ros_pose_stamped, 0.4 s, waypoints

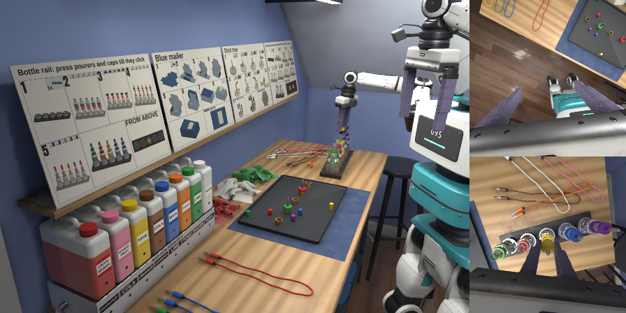R 147 -684 1072, 4 -7 -100, -83 -56 0, 30. L 331 173 1337, 0 0 -100, 0 -100 0, 128. Base. Camera 886 967 1548, -11 -93 -34, -99 12 0
right_pose: {position: {x: 0.1472, y: -0.6839, z: 1.0717}, orientation: {x: 0.882, y: -0.468, z: 0.037, w: 0.023}}
right_gripper: {position: 0.0303}
left_pose: {position: {x: 0.3307, y: 0.1728, z: 1.3374}, orientation: {x: 1.000, y: 0.001, z: 0.000, w: 0.001}}
left_gripper: {position: 0.1280}
base: {forward: 0.0000, left: 0.0000, turn_left: 0.000}

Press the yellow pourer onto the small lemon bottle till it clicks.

right_pose: {position: {x: 0.1478, y: -0.6826, z: 1.0637}, orientation: {x: 0.883, y: -0.468, z: 0.038, w: 0.022}}
right_gripper: {position: 0.0213}
left_pose: {position: {x: 0.3305, y: 0.1719, z: 1.3376}, orientation: {x: 1.000, y: 0.001, z: 0.000, w: 0.001}}
base: {forward: -0.0003, left: -0.0001, turn_left: 0.000}
